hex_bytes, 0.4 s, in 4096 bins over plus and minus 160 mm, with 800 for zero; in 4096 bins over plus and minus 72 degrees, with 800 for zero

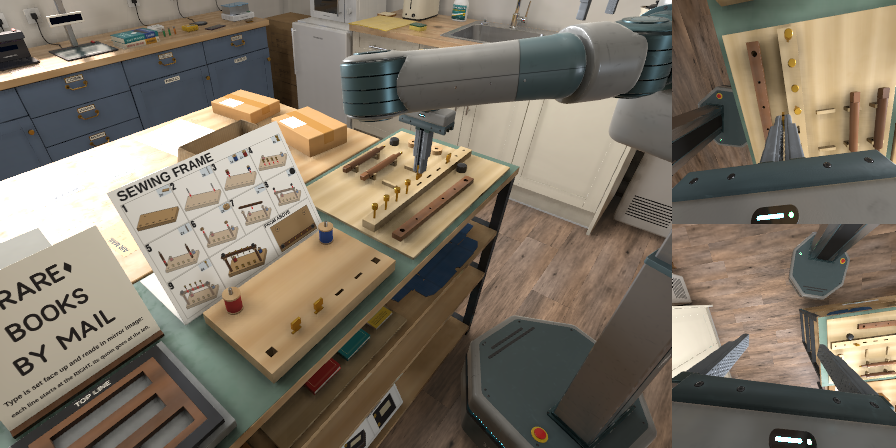R 733 248 1273, 0 100 0, -85 0 -53, 128. L 213 547 939, 0 100 0, -75 0 67, 4. Base. Camera 679, -1 62 79, 100 2 0

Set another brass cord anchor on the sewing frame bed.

8008047FF800800800000CB572783C800800800FFD800800800
